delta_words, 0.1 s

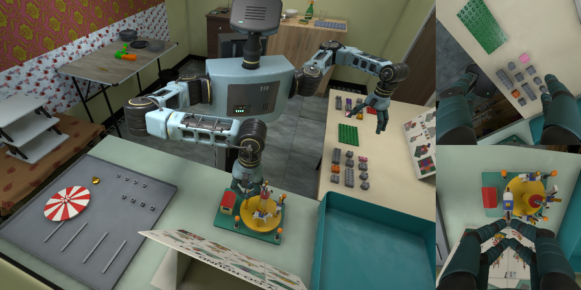R 89 581 413, 2 100 1, 96 -1 -29, 3, tips 19 -9 131, 19 10 131, -19 7 130, -19 -4 131. L 641 598 783, -1 100 0, 54 0 -84, 112, tips 19 66 131, 19 -66 131, -19 -66 131, -19 66 131. Base. Camera 1575, 0 69 73, 100 -1 0

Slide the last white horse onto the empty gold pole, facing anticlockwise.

R right 8 down 15 tipaway 0 close 3t500510495i500483492m500485493r500516492 L right 0t500500500r500500500 B500500500
